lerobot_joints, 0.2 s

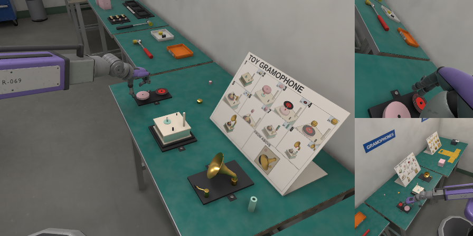R joints -26 73 74 9 -25 -14, 646 321 71, 18 8 -98, 83 53 20, 82, tips 15 -1 122, 24 96 121, 6 96 123, -9 32 79, -19 32 71. Torso joints 712. Base. Camera 375 -658 692, 33 71 -62, 91 -42 -1
{"j1.pos": -25.9, "j2.pos": 72.6, "j3.pos": 73.8, "j4.pos": 9.5, "j5.pos": -24.6, "j6.pos": -13.9, "grip.pos": 89, "thumb_x.pos": 15.1, "thumb_y.pos": -1.3, "thumb_z.pos": 122.1, "index_x.pos": 23.9, "index_y.pos": 95.7, "index_z.pos": 121.5, "middle_x.pos": 6.1, "middle_y.pos": 96.4, "middle_z.pos": 122.9, "ring_x.pos": -8.9, "ring_y.pos": 31.8, "ring_z.pos": 78.6, "little_x.pos": -18.5, "little_y.pos": 32.2, "little_z.pos": 70.8, "t1.pos": 712.0, "forward.pos": 0.0, "left.pos": 0.0, "turn_left.pos": 0.0}

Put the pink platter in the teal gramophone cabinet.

{"j1.pos": -27.3, "j2.pos": 73.5, "j3.pos": 105.0, "j4.pos": -1.6, "j5.pos": -33.5, "j6.pos": 2.0, "grip.pos": 83, "thumb_x.pos": 15.1, "thumb_y.pos": 1.2, "thumb_z.pos": 122.1, "index_x.pos": 23.9, "index_y.pos": 94.9, "index_z.pos": 121.9, "middle_x.pos": 6.1, "middle_y.pos": 94.6, "middle_z.pos": 122.9, "ring_x.pos": -9.1, "ring_y.pos": 31.6, "ring_z.pos": 78.6, "little_x.pos": -17.8, "little_y.pos": 32.4, "little_z.pos": 70.8, "t1.pos": 712.0, "forward.pos": -0.2, "left.pos": 0.1, "turn_left.pos": 0.0}
